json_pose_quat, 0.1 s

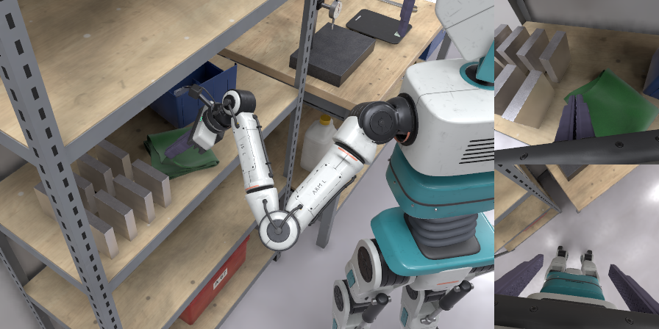R 304 15 1287, 0 0 -100, 0 -100 0, 128. L 227 679 1026, 24 63 -74, 94 -35 0, 2. Camera -709 681 1949, 68 -15 -72, -18 -98 3
{"right": {"position": [0.304, 0.015, 1.287], "rotation": [0.001, -1.000, 0.000, 0.000], "gripper": 0.128}, "left": {"position": [0.227, 0.679, 1.026], "rotation": [0.205, -0.766, -0.532, -0.296], "gripper": 0.002}}

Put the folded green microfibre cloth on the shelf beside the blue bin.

{"right": {"position": [0.305, 0.015, 1.287]}, "left": {"position": [0.240, 0.676, 1.051], "rotation": [0.209, -0.759, -0.542, -0.294], "gripper": 0.000}}
